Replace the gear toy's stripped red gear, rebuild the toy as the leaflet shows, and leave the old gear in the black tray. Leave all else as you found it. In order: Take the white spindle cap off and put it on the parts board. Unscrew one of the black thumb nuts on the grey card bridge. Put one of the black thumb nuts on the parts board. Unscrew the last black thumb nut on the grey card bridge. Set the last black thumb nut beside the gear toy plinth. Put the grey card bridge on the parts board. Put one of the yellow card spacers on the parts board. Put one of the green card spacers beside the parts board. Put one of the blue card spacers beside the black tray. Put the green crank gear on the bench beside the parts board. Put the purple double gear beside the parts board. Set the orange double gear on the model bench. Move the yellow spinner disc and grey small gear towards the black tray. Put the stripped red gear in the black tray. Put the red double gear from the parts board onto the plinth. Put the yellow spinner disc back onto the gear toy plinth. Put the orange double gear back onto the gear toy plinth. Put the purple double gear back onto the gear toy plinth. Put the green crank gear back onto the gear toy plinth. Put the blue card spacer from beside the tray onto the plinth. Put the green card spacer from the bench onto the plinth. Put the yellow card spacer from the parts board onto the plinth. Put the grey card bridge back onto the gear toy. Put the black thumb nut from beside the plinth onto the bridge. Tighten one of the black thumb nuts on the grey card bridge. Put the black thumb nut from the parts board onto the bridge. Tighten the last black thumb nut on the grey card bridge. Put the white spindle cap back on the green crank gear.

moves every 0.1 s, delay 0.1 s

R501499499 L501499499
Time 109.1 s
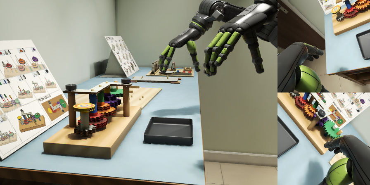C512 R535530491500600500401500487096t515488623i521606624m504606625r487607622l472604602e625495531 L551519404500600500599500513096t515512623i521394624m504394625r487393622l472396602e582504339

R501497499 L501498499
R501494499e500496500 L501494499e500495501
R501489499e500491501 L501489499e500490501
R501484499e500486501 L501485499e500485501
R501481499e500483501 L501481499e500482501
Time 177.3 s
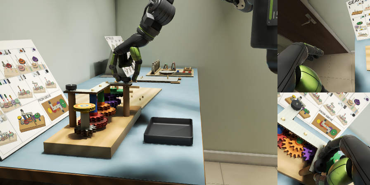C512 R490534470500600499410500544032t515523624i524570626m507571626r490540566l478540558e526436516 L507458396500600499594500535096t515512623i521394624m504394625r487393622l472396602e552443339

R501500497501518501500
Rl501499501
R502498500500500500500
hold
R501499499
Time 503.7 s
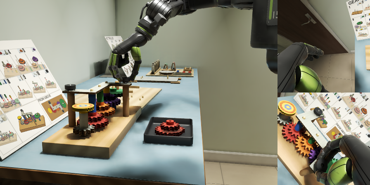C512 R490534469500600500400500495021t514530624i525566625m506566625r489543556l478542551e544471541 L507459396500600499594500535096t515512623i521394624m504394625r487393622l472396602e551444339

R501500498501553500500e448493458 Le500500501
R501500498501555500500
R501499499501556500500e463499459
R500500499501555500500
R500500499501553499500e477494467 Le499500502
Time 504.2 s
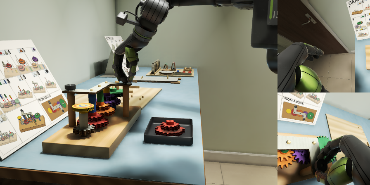C512 R490534469499600499451500587021t514529624i525566624m506566625r489543556l478542551e517469517 L508459396500600499594500535096t515512623i521394624m504394625r487393622l472396602e551443339

R501499499501537499500e486489478
R501499499501515500500
hold
hold
R501500500500498500500t503512497i498493498
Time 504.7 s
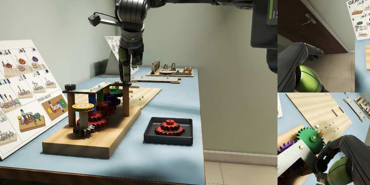C512 R490534469500600500492500600021t514529624i525566624m505566625r489543556l478542551e514466512 L508459396500600499594500535096t515512623i521394624m504394625r487393622l472396602e551443339

R501500500500497500500t501505499i499497499m500497499e501494502
R502500500500496500500t500499500i500501500m500501500e500492499
R502500500500492500500t500498500i501503500m500503500e501493500
R501500500500475500500t499497500i500503500m500504500
R501499500500457500500i500502500
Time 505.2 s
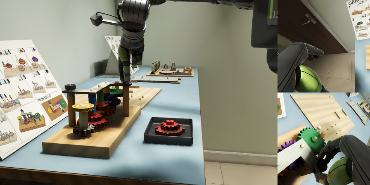C512 R490535469500600500479500598026t515527624i525568624m505568625r489543556l478542551e515463514 L507459396500600499594500535096t515512623i521394624m504394625r487393622l472396602e551444339

R502498500500448501500i500499500m500501500
R503498500500446501500t500499500i500499500m500501500r500499502l500499501
R502498499500446500500t501498500i499501500r500500504l501497503
R501498499500446500500i499502501r500499504l501498506
R502499499500449501500m501501501r501497504l500500504
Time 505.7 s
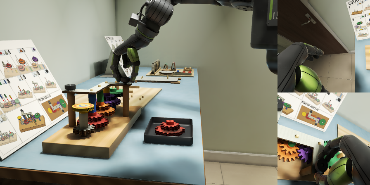C512 R490535469501600501407501536030t515524624i524569624m505570625r490542559l478540553e534467534 L508459396500600499594500535096t515512623i521394624m504394625r487393622l472396602e551444339

R502498500499452501500r501498504l500500503
R501498500499456500500r500499505
R501498500499460500500l501500502
R501498500499462500500t500499501
R500498501499464501500l500500502
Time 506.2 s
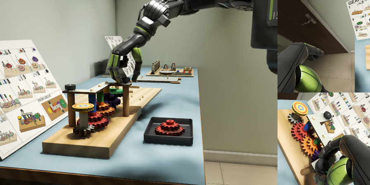C512 R490535469501600501411501454032t515523624i524570625m506571626r490540566l478540558e552472545 L508459396500600499594500535096t515512623i521394624m504394625r487393622l472396602e551444339

R500499501499465501500
R500499501500465500500l500499501
R500498500500464500500
R500498499500463500500
R501498499500462500500e479493490
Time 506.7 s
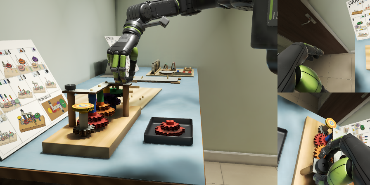C512 R490535469500600501453500411033t515523625i524570625m506571626r490540566l478539559e551471544 L508459396500600499594500535096t515512623i521394624m504394625r487393622l472396602e551444339

R501498500500457500500
R501499500500450500500e464490477
R501499499499446500500
R500498498499446500500e460490467
R501499499500446500500
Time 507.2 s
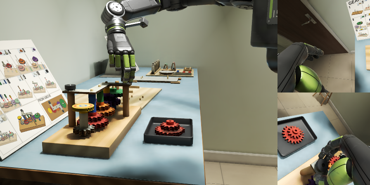C512 R490534469500600500537500407033t515523625i524570625m506571626r490540566l478539559e534467535 L507459396500600499594500535096t515512623i521394624m504394625r487393622l472396602e551443339

R501498499501446501500
R502499499501446500500e469495463
R502499500501445500500
R501499500501445501500
R501499500502446501500e484495473
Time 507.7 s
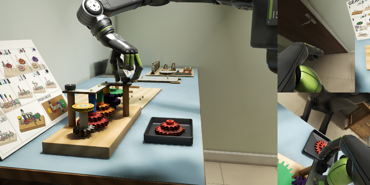C512 R490534469500600498600500494033t515523625i524570625m506571626r490540566l478539559e515464514 L507459396500600499594500535096t515512623i521394624m504394625r487393622l472396602e551443339

R502499500502446501500
R502499499501447501500e492492483
R501499499501464500500
R501498500501486500500
hold
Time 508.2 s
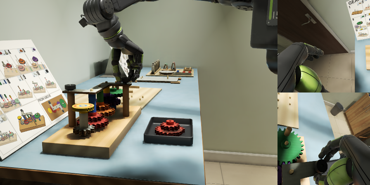C512 R490534469500600500572500570033t515523625i524570625m506571626r490540566l478539559e512461507 L508459396500600499594500535096t515512623i521394624m504394625r487393622l472396602e551443339

hold
R501499499500502500500t500505500i500496500m500495500
R502499498500504500500t500506500i500495500m500494500
R502498499500504500500t500506500i500495500m500494500
R502498500500508500500t500504499i500499500m500498499
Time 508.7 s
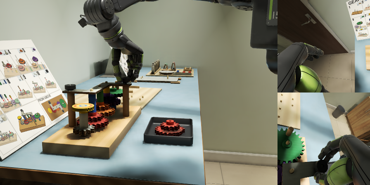C512 R490534469500600500573500568026t515526625i524567625m506567626r490540566l478539559e512461507 L507459396500600499594500535096t515512623i521394624m504394625r487393622l472396602e551443339

R502499500500525501500t501510497i499497499m500496498r500501498l501500498
R501499501500544501500t502516495i499494498m500494497r500500497e505506511
R501499501500552500500t502517495i499493498m499493497r500500497l501501497
R502499501500554500500t503518495i499492498m499492497r500500497e512504521
R503498501500555500500r500500497l501500498
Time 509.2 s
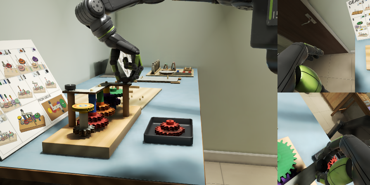C512 R490534469500600500598500518022t514528624i524565625m506565625r490540563l479539557e514463512 L507459396500600500594500535096t515512623i521394624m504394625r487393622l472396602e551443339

R503498501499555500500t504517495r500500497l500500498
R503498500499554500500r500500497l500500498e527505534
R504498500500554500500
R504498500500554500500r500501497l500501498
R504498500499554501500
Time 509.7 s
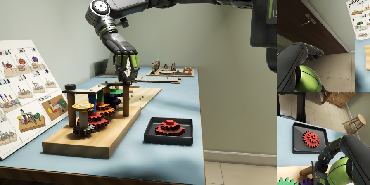C512 R490534469500600500558500418022t513528624i524565625m506565625r490540559l479540554e531466532 L507459396500600499594500535096t515512623i521394624m504394625r487393622l472396602e551443339

R504498499499552501500
R504498499500550500500t505517495r500501499l500501498
R503498499500545500500
R504499499500540501500
R504499499500537501500r499501499
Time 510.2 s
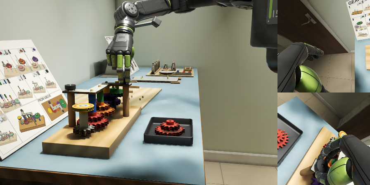C512 R490534469500600501477501403022t513529624i524565625m506565625r490542557l478542551e547469542 L508459396500600499594500535096t515512623i521394624m504394625r487393622l472396602e551443339

R504499498500535500500e514506506
R504499498500535500500e508505503
R504499498500535500500
R504499498500536500500
R503499498500538500500i499491497r500501500
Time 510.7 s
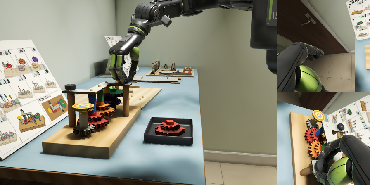C512 R490534469500600500421500439022t514529624i524566625m506566625r489542556l478542551e553471545 L507459396500600499594500535096t515512623i521394624m504394625r487393622l472396602e551444339

R502499497500539501500
R502499497501543501500e465492482
R502499498501549500500
R501499498500552500500e450490463
R501499498500553500500
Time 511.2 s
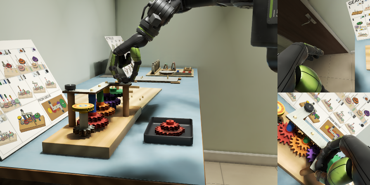C512 R490534469500600500401500515021t515529624i524566625m506566625r490543556l478542551e538469537 L508458396500600499594500535096t515512623i521394624m504394625r487393622l472396602e551443339

R501499498501554500500e455490455
R501499498501554500500
R501499498501554500500
R501499499501553499500e479497469
R501499499501536499500
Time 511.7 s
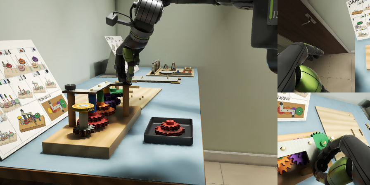C512 R490535469500600499470500595021t515529624i524566625m506565625r490543556l478542551e515466513 L508459396500600499594500535096t515512623i521394624m504394625r487393622l472396602e551443339

R501498499501514500500
hold
hold
R501499499500498500500t503514496i498492498m500493498e500496500
R502499500500497500500t501506499i499497499m500497499
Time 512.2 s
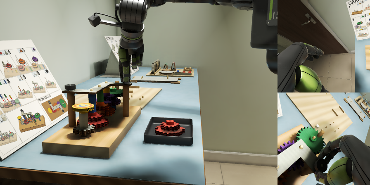C512 R490535469500600500492500600021t515529624i524566625m506565625r490543556l478542551e514465511 L508459396500600499594500535096t515512623i521394624m504394625r487393622l472396602e551444339

R502499500500496500500t500499500i500501500m500501500
R502499500500493500500t500497500i501503500m500503500
R502499500500475500500t500496500i500504500m500504500
R501499500500456500500i500503500
R502499500500448500500i500501500r500500501l500500501e522496531
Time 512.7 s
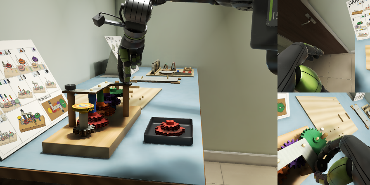C512 R490535469500600500472500596028t516526624i524569625m506568625r490543556l478542551e516464514 L507459396500600499594500535096t515512623i521394624m504394625r487393622l472396602e551444339

R502498499500446501500t500498500m500501500r500498503l500499504
R502498499500446501500r500499503l501497504
R502499500500447500500r500498506l501499504
R501498500500449500500i499500500m501501500r500499504
R502498499499452501500r500500504l500500502
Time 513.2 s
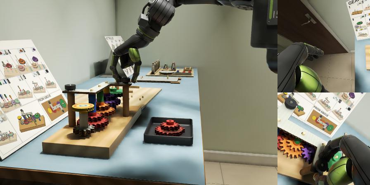C512 R490535469501600501404501527032t515523624i524570625m506570625r490541560l478539555e534466534 L508459396500600499594500535096t515512623i521394624m504394625r487393622l472396602e551443339

R502499499499455501500r500500502l500500502
R501499500499460500500r500500502
R501498500499463500500r500500502l500500502
R500498500499464500500
R500498501499465500500r500499501l501500501
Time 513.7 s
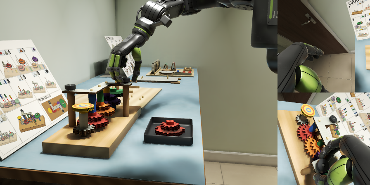C512 R490535469500600501415501448033t515523624i523570625m507571625r490541565l478540558e552471545 L508459396500600499594500535096t515512623i521394624m504394625r487393622l472396602e551443339

R500498501499465500500
R500498500500464501500l501499501
R501499500500463501500
R501499499500462500500
R501499499500457500500
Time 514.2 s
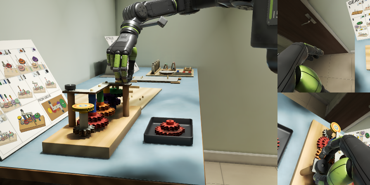C512 R490535469500600500473500404033t515523624i523570625m507571625r490540566l479539560e546470542 L508459396500600499594500535096t515512623i521394624m504394625r487393622l472396602e551443339

R502499499500450500500e464491478
R501498499499446500500
R501498499500446500500e459492467
R502500499501446500500
R501498499501445500500e465494463
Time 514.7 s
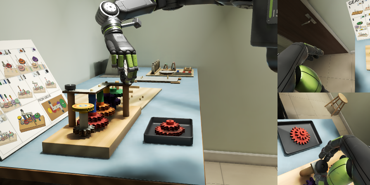C512 R490535469500600499563500422033t515523624i523570625m507571625r490540566l479539560e526466528 L507459396500600499594500535096t515512623i521394624m504394625r487393622l472396602e551443339

R501498499501445500500
R501498499501446500500e474495465
R502499500501446500500e479490467
R501499500501446501500
R501499500501446501500
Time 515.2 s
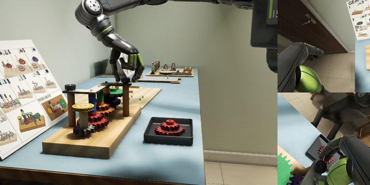C512 R491534469500600499600500504033t515523624i523570625m507571625r490540566l479539560e515463513 L507459396500600499594500535096t515512623i521394624m504394625r487393622l472396602e551443339

R502499499501447501500e492494484
R502500500501464500500
R501499500501486500500
hold
hold
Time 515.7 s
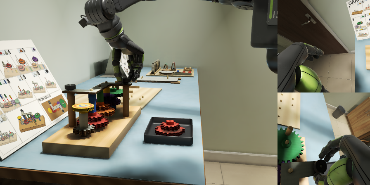C512 R491534469501600500571500570033t515523624i523570625m507571625r490540566l479539560e512461507 L508459396500600499594500535096t515512623i521394624m504394625r487393622l472396602e551443339

R500498499500502501500t500503500i500498500m500497500
R500498499500504501500t500505500i500496500m500495500
R500498499500504500500m500495500
R500498500500507500500t499504500i500496500m500495500
R501499500500525500500t500502499i500499500m500499499e502502504
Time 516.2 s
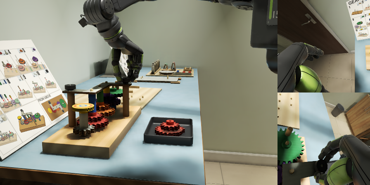C512 R490534469500600500574500567026t515526624i523567625m507567625r490540566l479539560e512461507 L508459396500600499594500535096t515512623i521394624m504394625r487393622l472396602e551443339

R501499500500544500500t501509498i500497499m499496498r500501498l500501498
R501499500500553500500t503515496i499494498m499493497r500500497l501500497e509505517
R502499501500554500500t503515496i499493498m499492497r500500497l501500497
R503499501500554500500t503515496i499492498m500491497r500500497l501500497
R503499501499554501500r500500497e522505532
